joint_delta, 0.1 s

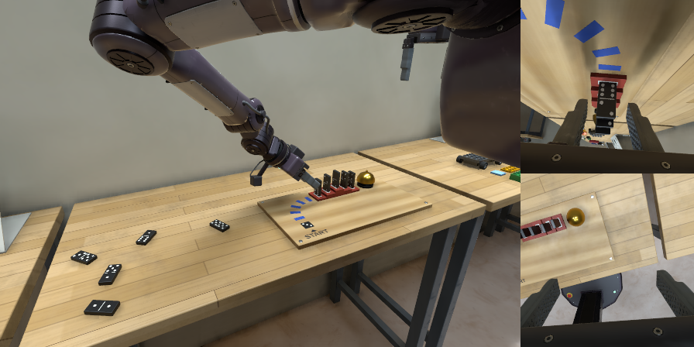R joints 133 34 -117 100 -83 33 149, 481 -174 337, 0 0 -100, 0 -100 0, 110. L joints 82 54 -115 96 -21 21 55, 506 117 69, 14 -72 -68, 98 19 0, 44. Torso joints 757. Base. Camera -148 397 379, 91 -19 -38, -22 -98 -2

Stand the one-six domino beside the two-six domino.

R500500500499500500499500 L509514501508490507497500 B500500500
